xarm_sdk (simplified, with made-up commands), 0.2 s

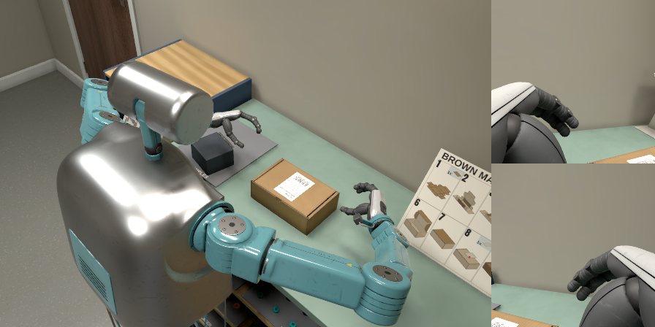R 525 -226 171, 6 85 -53, 94 13 31, 62, tips 15 8 125, 21 85 125, 4 85 126. L 508 178 172, 13 -84 -53, -95 4 -31, 62, tips 15 -8 124, 21 -86 125, 4 -85 125. Base. Camera -326 -693 1146, 51 54 -67, 73 -69 0
right.set_servo_cartesian([525.4, -225.6, 171.3, 149.9, -52.2, 122.1])
right.set_gripper_position(547)
right.move_thumb(14.7, 8.3, 124.7)
right.move_index(20.9, 85.1, 125.4)
right.move_middle(3.7, 85.1, 125.7)
left.set_servo_cartesian([507.8, 178.1, 172.0, -149.8, -52.2, -117.3])
left.set_gripper_position(552)
left.move_thumb(14.7, -8.0, 124.2)
left.move_index(20.7, -85.5, 125.3)
left.move_middle(4.5, -85.2, 125.4)
base.move(0.0, 0.0, 0.0)

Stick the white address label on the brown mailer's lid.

finish()
